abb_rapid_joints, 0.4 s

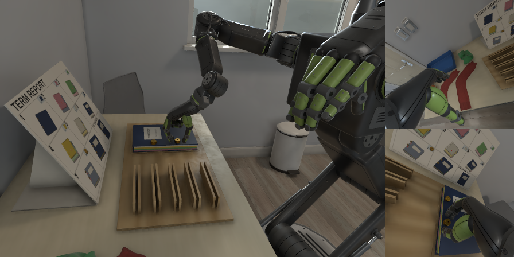R joints 106 39 -126 119 -127 78 -58, 470 -204 51, 0 0 -100, 84 -54 0, 28, tips 15 25 125, 24 68 126, 6 68 125, -10 40 66, -21 39 59. L joints 88 60 -42 112 77 -108 42, 442 299 341, 0 0 -100, -100 0 0, 96, tips 15 12 123, 21 -106 124, 4 -106 125, -13 -107 122, -28 -104 102. Torso joints 330. Base. Camera 760 540 466, -38 -82 -43, -92 39 6
T_ROB_R: MoveAbsJ [105.9,38.8,-126.4,118.6,-127.2,77.5,-58.3], vmax, fine, tool0;
T_ROB_R: g_MoveTo 27.6;
T_ROB_R: Set_thumb [14.8,25.4,124.7];
T_ROB_R: Set_index [23.7,68.2,125.5];
T_ROB_R: Set_middle [6.1,67.8,124.9];
T_ROB_R: Set_ring [-9.8,39.8,65.8];
T_ROB_R: Set_little [-21.4,39.0,59.5];
T_ROB_L: MoveAbsJ [87.8,59.8,-42.4,112.0,76.8,-107.9,42.3], vmax, fine, tool0;
T_ROB_L: g_MoveTo 96.0;
T_ROB_L: Set_thumb [15.0,12.0,123.1];
T_ROB_L: Set_index [21.1,-105.6,124.2];
T_ROB_L: Set_middle [4.0,-106.2,125.3];
T_ROB_L: Set_ring [-12.6,-106.9,121.5];
T_ROB_L: Set_little [-28.1,-104.4,102.2];
Set_torso [330.5];
Set_base [0.0,0.0,0.0];

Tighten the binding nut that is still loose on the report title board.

T_ROB_R: MoveAbsJ [109.8,54.5,-131.9,119.1,-131.7,40.4,-111.3], vmax, fine, tool0;
T_ROB_R: g_MoveTo 27.7;
T_ROB_R: Set_index [23.6,68.4,125.5];
T_ROB_R: Set_middle [6.1,67.5,124.9];
T_ROB_R: Set_ring [-9.9,39.8,65.0];
T_ROB_R: Set_little [-20.7,39.3,59.7];
T_ROB_L: MoveAbsJ [87.7,59.8,-42.5,112.0,76.7,-107.9,42.2], vmax, fine, tool0;
